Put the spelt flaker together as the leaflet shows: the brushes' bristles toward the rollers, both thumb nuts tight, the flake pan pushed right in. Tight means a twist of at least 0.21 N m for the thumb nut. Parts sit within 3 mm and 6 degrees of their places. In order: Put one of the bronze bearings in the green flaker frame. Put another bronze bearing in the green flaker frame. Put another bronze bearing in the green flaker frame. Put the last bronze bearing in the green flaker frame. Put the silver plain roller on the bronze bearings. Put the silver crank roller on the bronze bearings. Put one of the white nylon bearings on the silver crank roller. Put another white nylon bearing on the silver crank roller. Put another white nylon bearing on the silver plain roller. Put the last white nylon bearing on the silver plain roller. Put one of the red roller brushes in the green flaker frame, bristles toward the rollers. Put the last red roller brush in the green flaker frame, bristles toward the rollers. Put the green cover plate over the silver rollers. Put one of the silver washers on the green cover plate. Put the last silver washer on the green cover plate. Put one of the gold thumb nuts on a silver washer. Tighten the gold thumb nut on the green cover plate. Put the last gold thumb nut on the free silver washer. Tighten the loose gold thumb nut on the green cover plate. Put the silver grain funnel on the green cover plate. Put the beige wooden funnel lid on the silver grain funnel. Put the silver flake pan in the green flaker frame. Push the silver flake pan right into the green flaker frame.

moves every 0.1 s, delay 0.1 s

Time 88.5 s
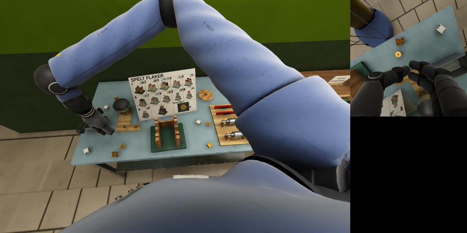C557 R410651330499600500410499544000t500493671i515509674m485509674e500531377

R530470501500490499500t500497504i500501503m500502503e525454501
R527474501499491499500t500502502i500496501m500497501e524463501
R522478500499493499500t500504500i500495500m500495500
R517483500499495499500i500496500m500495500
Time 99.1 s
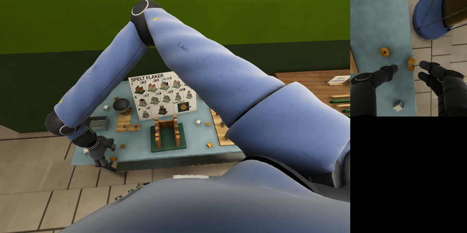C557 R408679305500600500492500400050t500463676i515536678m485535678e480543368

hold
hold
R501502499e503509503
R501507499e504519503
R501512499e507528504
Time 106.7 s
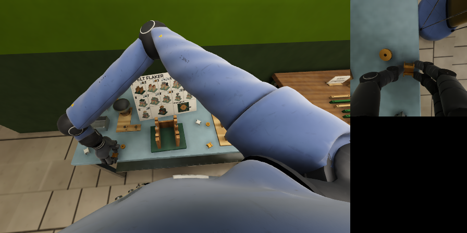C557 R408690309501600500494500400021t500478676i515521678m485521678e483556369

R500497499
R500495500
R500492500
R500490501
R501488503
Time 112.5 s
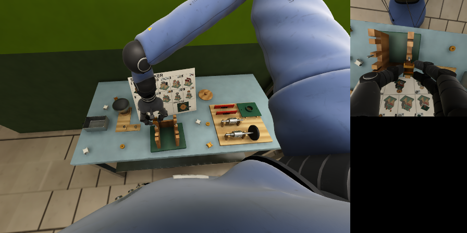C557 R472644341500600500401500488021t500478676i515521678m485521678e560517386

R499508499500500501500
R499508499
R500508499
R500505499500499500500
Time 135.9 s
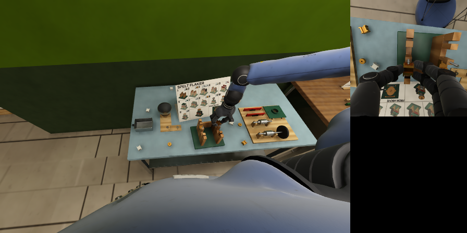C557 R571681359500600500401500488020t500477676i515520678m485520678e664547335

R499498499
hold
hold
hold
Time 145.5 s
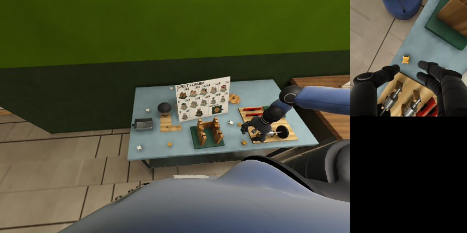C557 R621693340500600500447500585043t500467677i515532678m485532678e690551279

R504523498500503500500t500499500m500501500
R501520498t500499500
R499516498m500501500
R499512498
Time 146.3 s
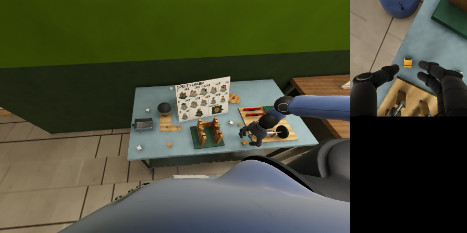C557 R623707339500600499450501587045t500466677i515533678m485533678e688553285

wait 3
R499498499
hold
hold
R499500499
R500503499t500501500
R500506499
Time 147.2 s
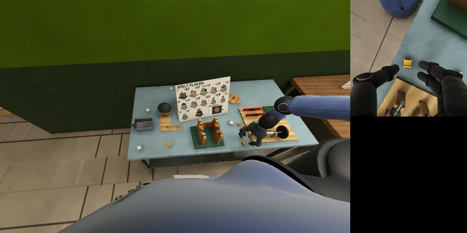C557 R623707340500600500450500587045t500466677i515533678m485533678e688553285

R500508498500501500500
R500510498t500504499i500498500m500497500
R501511498501501500500t500501500i500499500m500499500
R501511498
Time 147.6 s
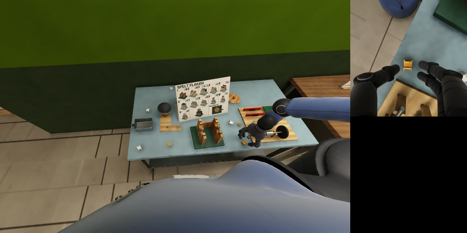C557 R624711339500600500451500587042t500468676i515532678m485532678e687553287

R500510498
R499509498
R499509499
R499507499
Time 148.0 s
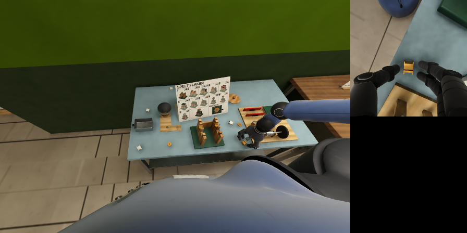C557 R624716339500600500452500587042t500468677i515532678m485532678e687555290

R499504499
R499501499
hold
hold
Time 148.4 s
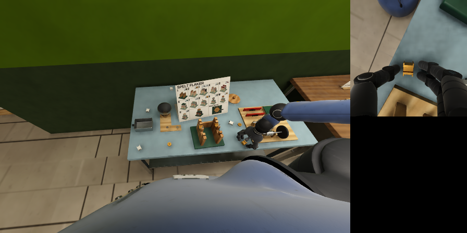C557 R624719339500600500452500587042t500468677i515532678m485532678e686555292

Rt500504500i500496500m500496500
Rt500505500
Rt500505500i500496500m500496500
Rt500505500i500496500m500496500
Rt500505500i500496500m500496500
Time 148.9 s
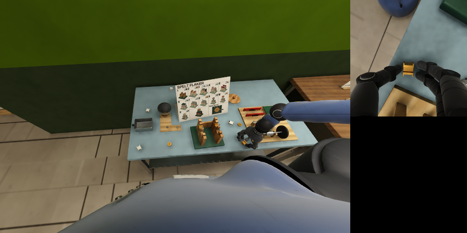C557 R624719339500600500452500587033t500472677i515528678m485528678e686555292

Rt500505500i500496500m500496500
Rt500505500i500496500m500496500
Rt500499500i500496500m500496500
Rt500498500i500496500m500496500
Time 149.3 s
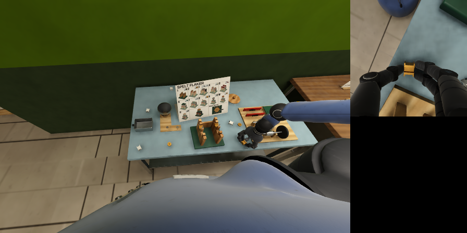C557 R624719339500600500452500587024t500477677i515523678m485523678e686555292

Rt500502499i500499500m500499500
Rt500508498i500498499m500498499
Rt500511497i500496498m500496498
Rt500511497i500494498m500493498
Ri500492498
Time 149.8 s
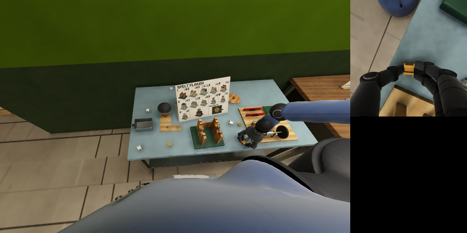C557 R624719339500600500452500587021t500479676i515523678m485523678e686555292

Rm500492498
hold
hold
R499495499
R499492499
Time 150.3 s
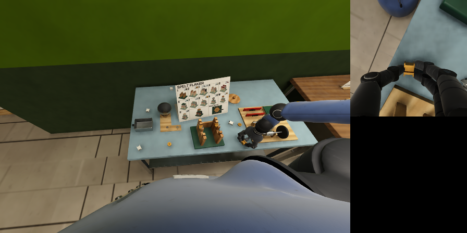C557 R624719339500600500452500587021t500479677i515522678m485522678e686555292

R499488500
R499484500
R499480500
R499477501
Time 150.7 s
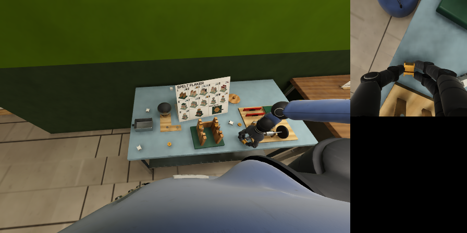C557 R624714339500600500451500587021t500479677i515522678m485522678e687554289

R499473501
R498470501
R495469502500497500500
R491469503499493500500
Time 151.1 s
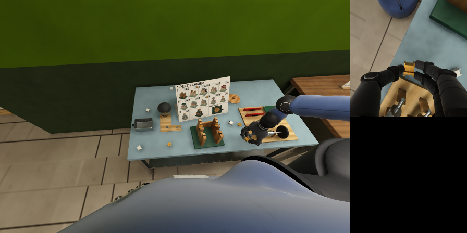C557 R624703340500600501451499587021t500479677i515522678m485522678e689552282

R486471503499489499500
R482473505500485499500
R480475506500484500500
R480475505499484500500
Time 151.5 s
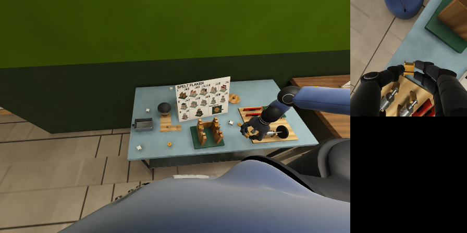C557 R618691342500600501438500579021t500479677i515522678m485522678e689551281

R481474505499484500500
R481473505500484500500
R480474505500484500500
R479476504499484500500
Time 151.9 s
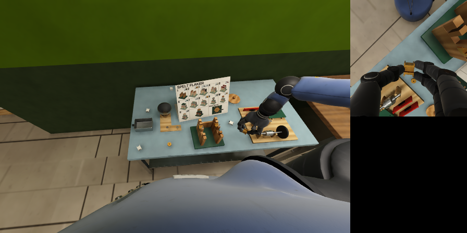C557 R611681345500600501421499562021t500479677i515522678m485522678e688550285

R477482504499484499500
R475487504500484500500
R473491503500484500500
R472493502500484500500
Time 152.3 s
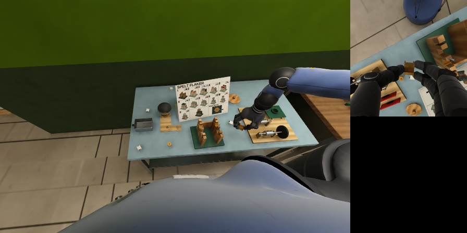C557 R601673347500600500409500541020t500479677i515522678m485522678e686550293

R472494501500484500500
R473494501500485500500
R475495501500486500500
R477495501499487500500
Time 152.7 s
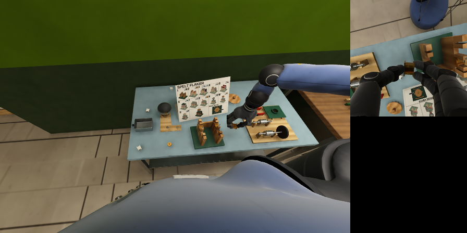C557 R590671348500600500402500518020t500479677i515522678m485522678e681551305

R479495500499488500500e490498520
R479495501500489500500e490497519
R481496501500490500500e492499516
R482498500500491500500e492501514
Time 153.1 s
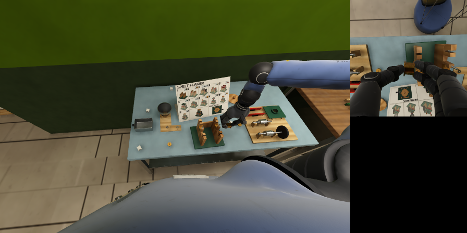C557 R581670349500600500400500500020t500479677i515522678m485522678e676551316

R485502500500493500500e493502512
R488506499500495500500
R491510498
R493511498501499501500
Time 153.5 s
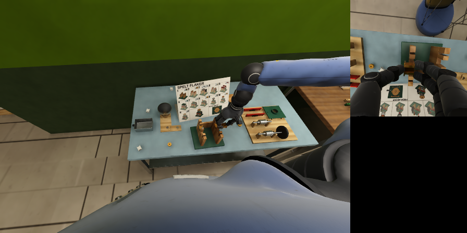C557 R575671350500600499401500489020t500479677i515522678m485522678e672552324

R495512498
R496511498
R498509498500500500500
R499507499
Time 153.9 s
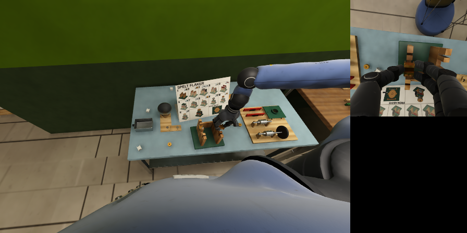C557 R573677350500600500401500488020t500479677i515522678m485522678e670555326

R499505499
R499503498
hold
hold
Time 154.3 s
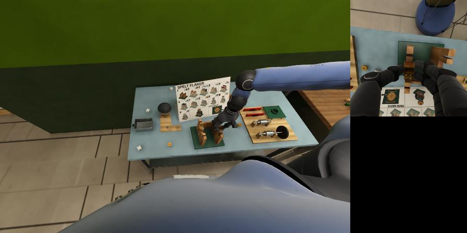C557 R573680349500600500401500488020t500479677i515522678m485522678e670556326

hold
R499499499
hold
R499500499
R499501499
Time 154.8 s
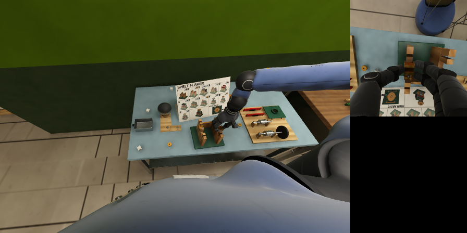C557 R573680349500600500401500488020t500479677i515522678m485522678e670556326

R499502499
R499502499
R499502499
R498502499
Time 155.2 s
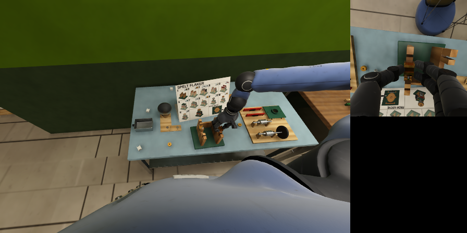C557 R573682350500600500401500488020t500479677i515522678m485522678e670557326

R498502499
R499502499
R499502499
R499502498
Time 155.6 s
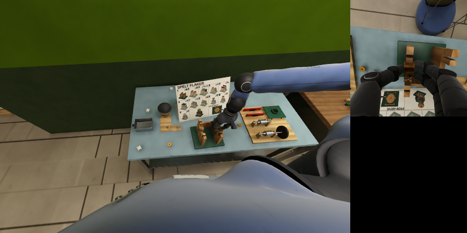C557 R572684350500600500401500488020t500479677i515522678m485522678e669557327

R499502498
R499502499
R499502499
R499502499
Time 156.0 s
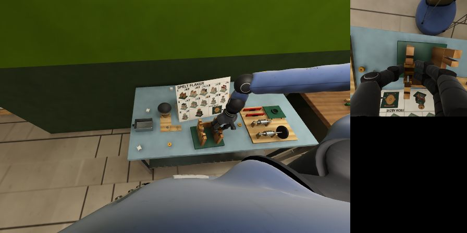C557 R572685350500600500401500488020t500479677i515522678m485522678e669558327

R499502499
R499502499
R499502498
R499502498
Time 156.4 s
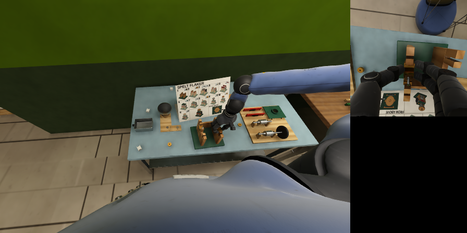C557 R573687350500600500401500488020t500479677i515522678m485522678e669559327

R499502499e500498500
R499502499
R499502499
R499502498
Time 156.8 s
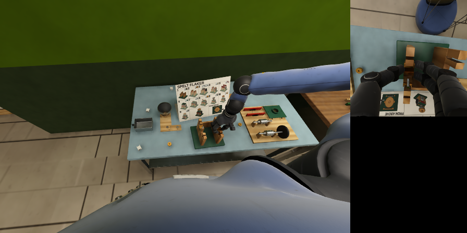C557 R572687350500600500401500488020t500479677i515522678m485522678e668557328

R499502498
R499502499
R499502499
R499502499
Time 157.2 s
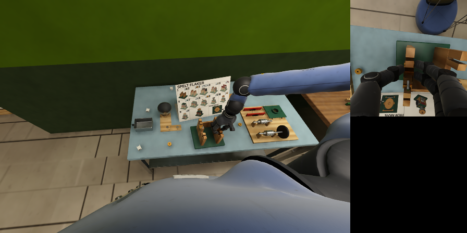C557 R572689350500600500401500488020t500479677i515522678m485522678e668558329

R499502499
R499502499
R500502499
R499498499
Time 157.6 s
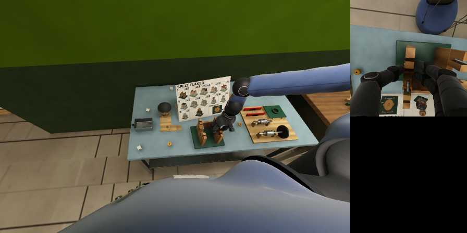C557 R572690350500600500401500488020t500479677i515522678m485522678e668559329

hold
hold
hold
hold
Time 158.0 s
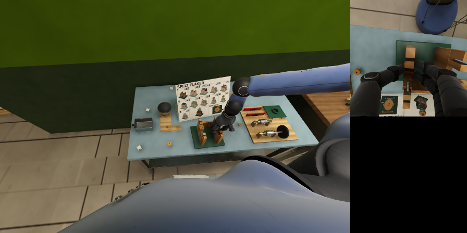C557 R572690350500600500401500488021t500479677i515522678m485522678e668559329

hold
Rt500507498i500494498m500495498
R500499498t500502499i500498499m500498499
Rt500499500i500501500m500501500
Rt500498500i500502500m500502500
Rt500497500i500503500m500503500
Rt500496500i500504500m500504500
Rt500490500i500508500m500508500
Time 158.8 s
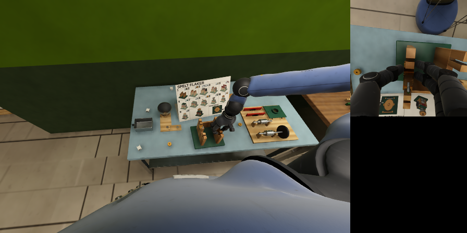C557 R573690350500600500401500488025t500477677i515524678m485524678e668559329

Ri500506500m500506500
Rt500494500
hold
hold
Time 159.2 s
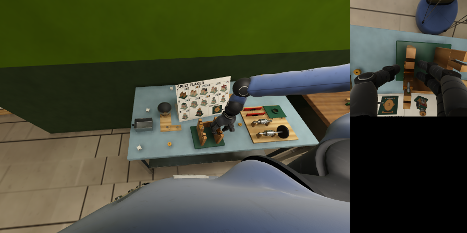C557 R573690350500600500401500488042t500467677i515531678m485531678e668559328

hold
R499494499
R499488499
R498482499
R498478498
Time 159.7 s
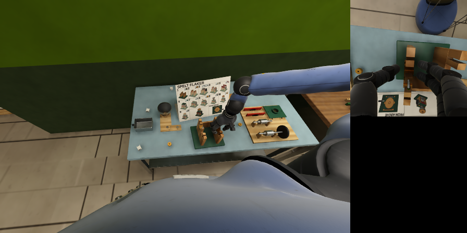C557 R573687350499600500401499488042t500467677i515531678m485531678e668558328

R499471499
R499466500
R497462502500499499500
R495460507500498499500e500482501
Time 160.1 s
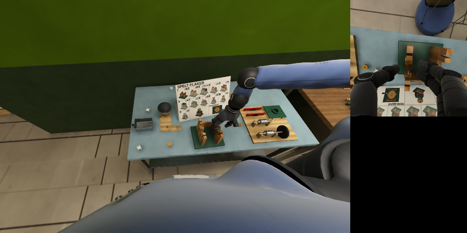C557 R573675350499600500401499488042t500467677i515531678m485531678e670554325

R490462518499496499500
R485467528499495499500
R482471536499493499500
R480473540500492500500
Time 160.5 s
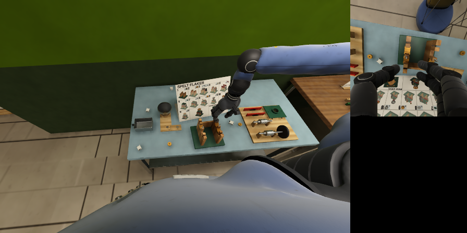C557 R568659359500600500402500481042t500467677i515531678m485531678e668547330

R480475541500492500500
R481475540501492500500e481486523
R481475540501492499500e480485522
R481475540501492499500e479486522
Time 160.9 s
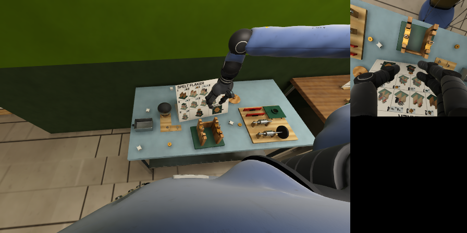C557 R560651377500600500405500469042t500467677i515531678m485531678e659544340

R481476539500492500500e479490520
R481474540501492500500e479481519
R481481540501492500500e474469520
R481486542501491500500e468459521
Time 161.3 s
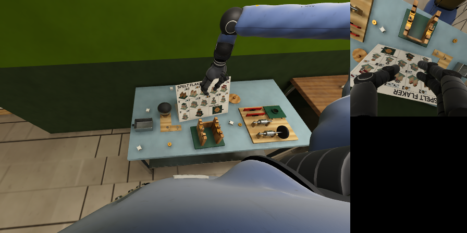C557 R553640395500600500409500458042t500467677i515531678m485531678e649535350

R480490544501490500500e463456521
R480495545501489500500e461465521
R480497546501489500500e463482521
R480497546501489500500e465494521
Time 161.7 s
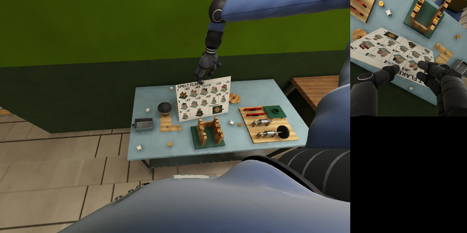C557 R545636415500600499417500444042t500467677i515531678m485531678e634517360

R481498546501489500500e465500521
R481498546501489500500e464501521
R480499546501489500500e462502520
R479499546501489500500e459503520
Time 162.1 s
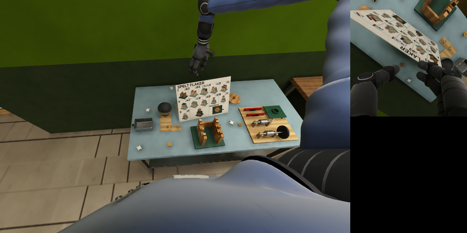C557 R537636436500600499428499431042t500467677i515531678m485531678e617514369

R480500546502489500500e457505519
R481501546502489500500
R484508538501490500500
R487516529501492500500e469521515
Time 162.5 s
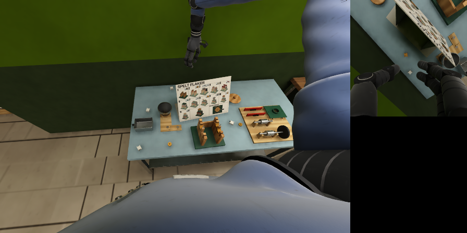C557 R529636456500600499440499420042t500467677i515531678m485531678e599514377

R493530517502494500500e480528512
R497542505502495500500
R500549498501496500500
R500550497501497500500
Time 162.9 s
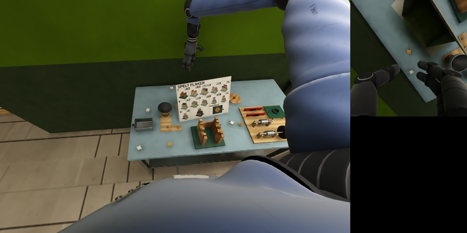C557 R527651463500600499448500415042t500467677i515531678m485531678e590523382

R500551497501497500500
R500551497i500501500m500501500
R499549497501498500500e490532505
R500546497t500499500e488530504
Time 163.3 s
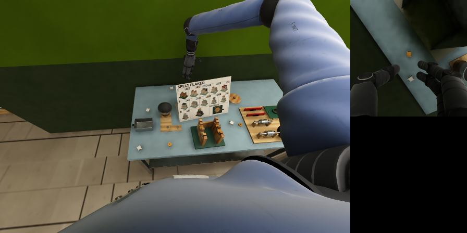C557 R527674463500600499451499413042t500467677i515531678m485531678e587537384

R500541498i500501500m500501500
R500536497i500501500m500501500
R499530497t500499500
R499528497
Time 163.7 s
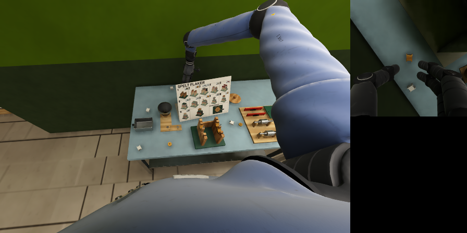C557 R527691463500600500452500412044t500466677i515532678m485532678e583547385

R500523498
R500519498i500501500m500501500
R499513499
R499509498
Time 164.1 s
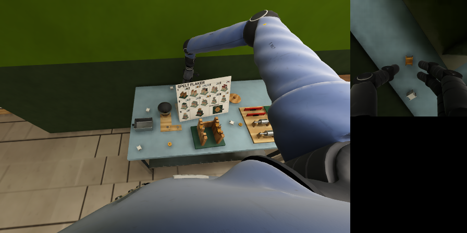C557 R527701463500600500452500412045t500466677i515533678m485533678e581555386

R499503498
hold
hold
hold
R500501499
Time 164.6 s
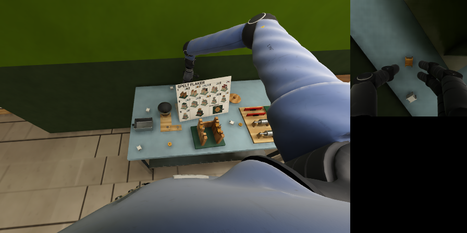C557 R527703462500600500452500412045t500466677i515533678m485533678e581557386

R500503499500499500500i500499500m500499500
R499506498
R499507499t500501500
R500509498500499500500
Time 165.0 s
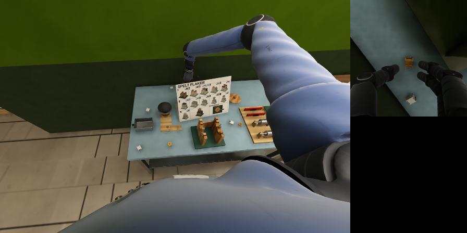C557 R527705462500600500453500412045t500466677i515533678m485533678e580558386

R500510498
R500510498501499500500i500499500m500499500
R500509498e492509500
R501510498
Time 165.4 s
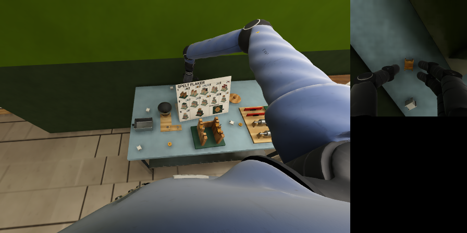C557 R528710462500600500454500411043t500466677i515532678m485532678e579562385

R500510498
R500510498
R499507499e494516499
R499505499e496517498
